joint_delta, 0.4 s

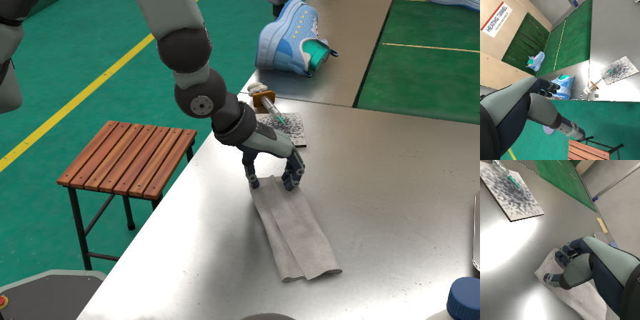R joints 138 3 -28 129 -20 25 -7, 443 -339 14, 0 0 -100, 97 -25 0, 36, tips 12 15 104, 18 64 105, 3 64 105, -10 62 102. L joints 160 -5 60 105 51 -24 19, 434 -49 236, 0 0 -100, -100 0 0, 81, tips 13 10 103, 18 -89 104, 3 -89 105, -11 -90 102. Torso joints 629. Camera 130 -946 543, 32 75 -58, 90 -43 -5

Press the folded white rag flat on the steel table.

R498501500502499502497480t501521495i500492499m500496499r500497500 L500499500499500500499500
